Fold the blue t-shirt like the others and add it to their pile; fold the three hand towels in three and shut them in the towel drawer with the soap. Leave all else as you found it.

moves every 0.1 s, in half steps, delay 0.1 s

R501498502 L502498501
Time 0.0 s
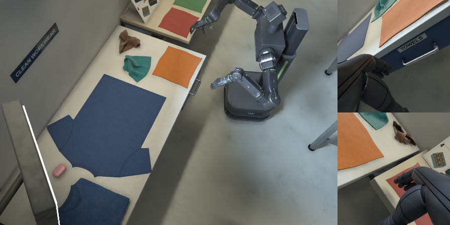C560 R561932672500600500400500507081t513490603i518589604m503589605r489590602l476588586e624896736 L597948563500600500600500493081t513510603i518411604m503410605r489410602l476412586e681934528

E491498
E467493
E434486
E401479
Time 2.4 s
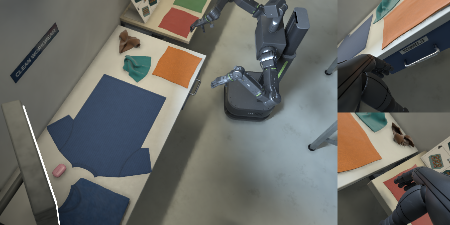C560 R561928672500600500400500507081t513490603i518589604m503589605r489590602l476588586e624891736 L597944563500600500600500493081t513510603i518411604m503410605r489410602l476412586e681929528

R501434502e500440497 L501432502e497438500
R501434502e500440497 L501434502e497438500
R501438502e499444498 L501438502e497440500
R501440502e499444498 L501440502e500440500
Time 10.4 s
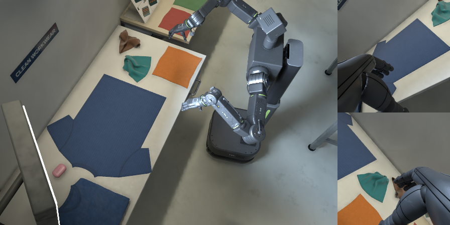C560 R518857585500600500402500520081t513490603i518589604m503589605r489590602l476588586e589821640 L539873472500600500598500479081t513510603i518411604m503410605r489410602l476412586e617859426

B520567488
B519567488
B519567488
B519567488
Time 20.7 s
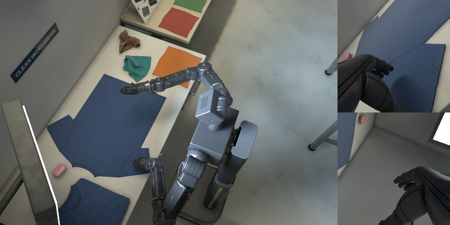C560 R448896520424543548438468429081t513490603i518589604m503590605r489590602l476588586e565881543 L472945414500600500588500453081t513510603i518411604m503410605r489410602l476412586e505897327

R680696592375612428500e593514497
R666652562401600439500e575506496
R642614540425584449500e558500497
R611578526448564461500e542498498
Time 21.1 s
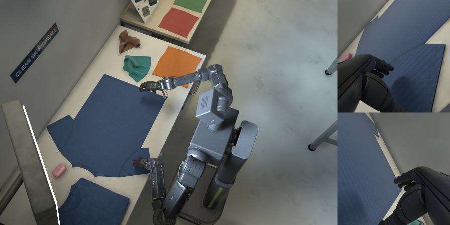C560 R477932537479595521403477506081t513490603i518589604m503590605r489590602l476588586e581884543 L472945414500600500588500453081t513510603i518411604m503410605r489410602l476412586e505897327

R574548515467542474500
R542524506483524485500
hold
hold
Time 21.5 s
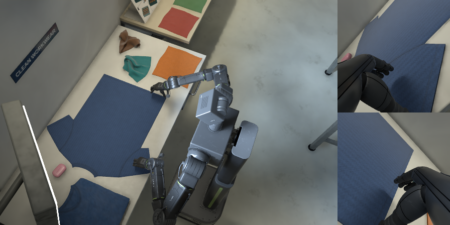C560 R491942540499600501407499536081t513490603i518589604m503590605r489590602l476588586e587883543 L472945414500600500588500453081t513510603i518411604m503410605r489410602l476412586e505897327

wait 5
R502498498
hold
hold
R502500500t500505501i500495501m500494500r500494500l500496502 L502502500t500495501i500505501m500506500r500506500l500504502
R504506499t500511501i500489501m500489500r500489500l500492504 L502506500t500489501i500511501m500511500r500511500l500508504
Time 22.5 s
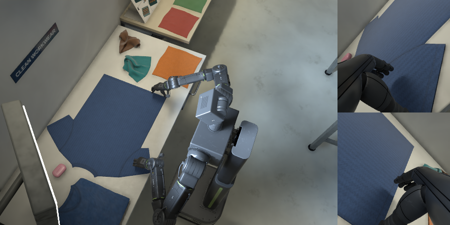C560 R492942539500600500408500538081t513490603i518589604m503590605r489590602l476588586e587883542 L472945414500600500588500453081t513510603i518411604m503410605r489410602l476412586e505897327

R504514499t500511501i500487501m500488500r500488500l500492504 L504512497t500489501i500513501m500512500r500512500l500508504
R506524499t500512500i500489500m500488500r500488500 L505516495t500488500i500511500m500512500r500512500l500506503
R508532500t500511500i500489500m500488500r500488500l501493503 L509522494t500489500i500511500m500512500r500512500l501508502
R509536502t500511500i500490500m500489500r500490500l501491502 L511524494t500489500i500510500m500511500r500510500l501510502
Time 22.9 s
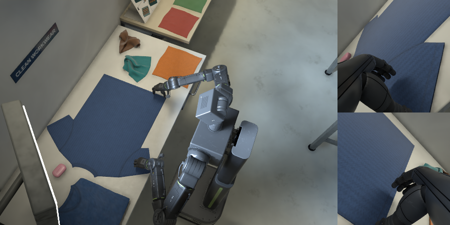C560 R493944540500600500408500538062t513502605i518575606m503576605r490577602l476580590e587884542 L473946414500600500588500453061t513498605i518425606m503424605r490423602l476420590e506897327

R511534502t500512500i500494500m500497500l500490501 L513526495t500488500i500506500m500503500l500508501
R510530500t500501500i500499500m500499500r500499500l500499500 L511526494t500499500i500501500m500501500r500501500l500502500
R510524498t500503500i500497500m500498500r500499500l500497500 L507522495t500497500i500503500m500502500r500501500l500503500
R506516499t501519496i500488498m500492499l500498500 L505516495t501481496i500512498m500508499r500501500l500502500
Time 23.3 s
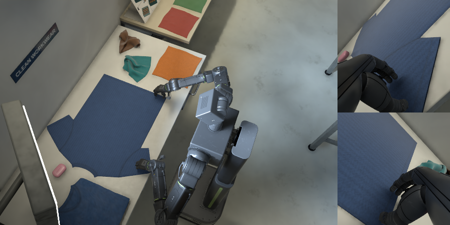C560 R494950540500600500407500538041t513514605i518566606m503568605r490567602l477570592e588886541 L474950413500600500588500453041t513486605i518434606m503432605r490433602l477430592e508898327

R504508499t500500499i500499500m500498500l500499500 Lt500500499i500501500m500502500
Rt500495500i500503500l500499500 L502504498t500505500i500497500
hold
R502500498
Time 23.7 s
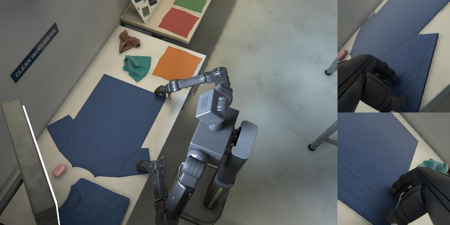C560 R495952540500600500408500538034t513518604i518563605m503564605r490567602l477569592e588887541 L475952412500600500588500453034t513482604i518437605m503436605r490434602l477432592e508898327

L502500500i500499500
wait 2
R502500500 L502500500
R502502500 L502502500
R502504500 L502504498
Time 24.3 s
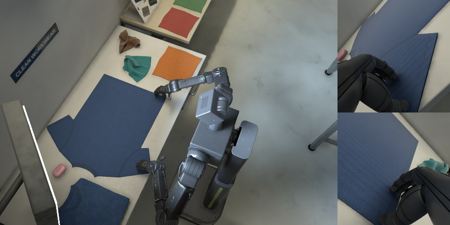C560 R495952540500600500408500538040t513513604i518565605m503565605r490567602l477568592e588887540 L475953413500600500588500453040t513487604i518435605m503435605r490434602l477432592e509899327

R500506498 L502506498
R500506498 L502506498
R502506498 L502506500
R502506500 L502506500
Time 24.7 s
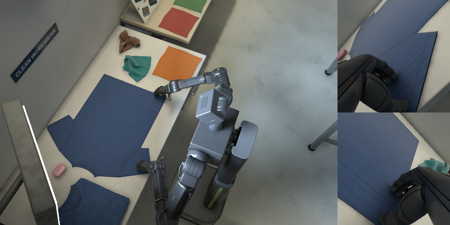C560 R494953540500600500407500538040t513513604i518565605m503565605r490567602l477568592e588887540 L475954412500600500588500453040t513487604i518435605m503435605r490434602l477432592e509899327

R502506500 L502506500
R502506500
L502506498
R502506500
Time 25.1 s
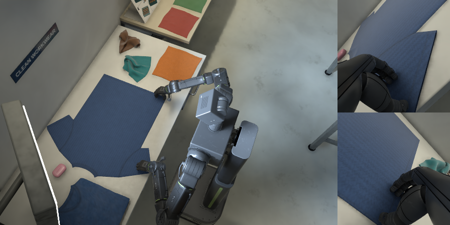C560 R494954540500600500407500538040t513513604i518565605m503565605r490567602l477568592e588888540 L475955413500600500588500453040t513487604i518435605m503435605r490434602l477432592e509899327

hold
hold
Ri500501500
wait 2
Rt500505500i500496500m500496500r500495500l500497500 Lt500495500i500505500m500505500r500505500l500504500
hold
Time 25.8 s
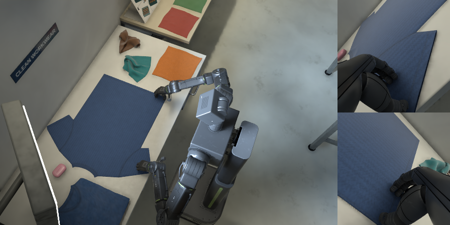C560 R494955540500600500407500538040t513513604i518565605m503565605r490566602l477568592e588888540 L475955412500600500588500453040t513487604i518435605m503435605r490434602l477432592e509899327

Ri500496500m500496500r500495500l500497500 Li500505500r500505500l500504500
Rt500501500i500498500m500499500r500496500l500496500 Lt500499500i500501500m500501500r500504500l500504500
Rt501517496i500491498m500496499r500496500l500494500 Lt501483496i500509498m500504499r500505500l500506500
Rt503534487i499482495m500491498 Lt503466487i499519495m500509497
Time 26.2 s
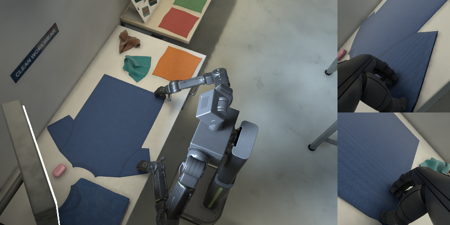C560 R494955540500600500407500538033t513517604i518562605m504562605r490560602l477563592e588888540 L475955413500600500588500453032t513483604i518438605m503439605r490440602l477438592e509899327

R502504498t505543477i499476492m500487496r500497500l500496500 L502504500t505459479i499524492m500513496r500503500l500504500
Rt504527485i500483494m500489497r500495500l500495500 Lt503475487i500516494r500505500l500504500
Rt502512495i500488497m500493499r500495500l500495500 Lt502490496i500510497m500505500r500506500l500505500
Rt501504500i500491498m500495500r500495500l500495500 Lt501497500i500507499m500501502r500506500l500505500
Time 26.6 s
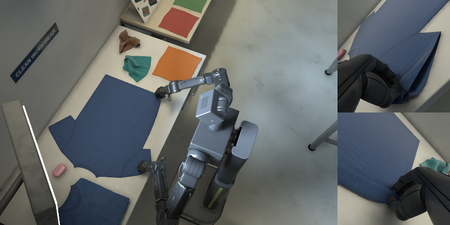C560 R494955540500600500408500538000t514541598i518553603m503555603r490555602l477556592e588888540 L475955413500600500588500453000t514459598i518449603m503450602r490446602l477444592e509899327

Rt500498502i499494499m500497500r500496500l500496500 Lt500503503i500505500m500499502r500504500l500505500
Rt499497503m500496500r500496500l500496500 Lt500505503m500500501r500504500l500504500
Rt500501500i500493498m500495499r500496500 Lm500500501r500503500l500504500
Ri500494499l500498500 Lt499504502i500502500r500503500
